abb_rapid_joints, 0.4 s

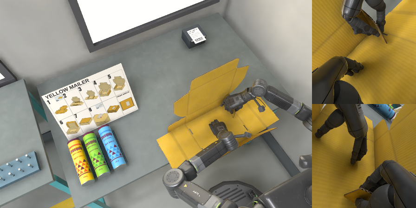R joints 48 32 -45 86 75 -72 -42, 504 -124 826, 0 0 -100, 27 96 0, 0, tips 15 30 122, 21 42 123, 4 43 123, -12 47 122, -28 88 109. L joints 57 24 -83 109 23 -74 72, 426 -15 798, -1 -8 -100, -96 27 -1, 96, tips 15 12 123, 21 -106 124, 4 -108 126, -13 -107 122, -28 -104 102. Torso joints 287. Base. Camera 95 471 2112, 44 -17 -88, -43 -90 -4
T_ROB_R: MoveAbsJ [47.7,32.1,-44.9,85.5,75.2,-72.4,-41.6], vmax, fine, tool0;
T_ROB_R: g_MoveTo 0.0;
T_ROB_R: Set_thumb [15.0,29.9,122.4];
T_ROB_R: Set_index [20.6,42.0,122.6];
T_ROB_R: Set_middle [4.0,42.6,122.8];
T_ROB_R: Set_ring [-12.2,47.1,121.9];
T_ROB_R: Set_little [-27.8,88.5,109.5];
T_ROB_L: MoveAbsJ [56.9,24.4,-83.2,108.7,23.1,-74.0,72.1], vmax, fine, tool0;
T_ROB_L: g_MoveTo 96.0;
T_ROB_L: Set_thumb [15.0,12.1,123.1];
T_ROB_L: Set_index [20.9,-105.9,124.1];
T_ROB_L: Set_middle [4.0,-107.6,125.5];
T_ROB_L: Set_ring [-12.5,-106.9,121.6];
T_ROB_L: Set_little [-28.1,-104.4,102.2];
Set_torso [287.4];
Set_base [0.0,0.0,0.0];

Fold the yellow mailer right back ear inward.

T_ROB_R: MoveAbsJ [46.6,31.9,-45.2,84.6,75.0,-71.4,-42.7], vmax, fine, tool0;
T_ROB_R: Set_thumb [19.5,53.8,113.3];
T_ROB_R: Set_index [17.5,25.5,112.8];
T_ROB_R: Set_middle [5.5,36.1,119.0];
T_ROB_R: Set_ring [-12.2,47.2,122.0];
T_ROB_R: Set_little [-27.7,88.4,109.8];
T_ROB_L: MoveAbsJ [60.0,25.3,-79.9,111.2,30.7,-77.7,69.8], vmax, fine, tool0;
T_ROB_L: g_MoveTo 81.7;
T_ROB_L: Set_thumb [15.0,0.7,124.2];
T_ROB_L: Set_index [20.8,-91.9,125.5];
T_ROB_L: Set_middle [4.1,-94.2,124.8];
T_ROB_L: Set_ring [-12.5,-94.0,121.6];
T_ROB_L: Set_little [-28.1,-94.9,106.5];
Set_base [0.1,0.0,0.0];
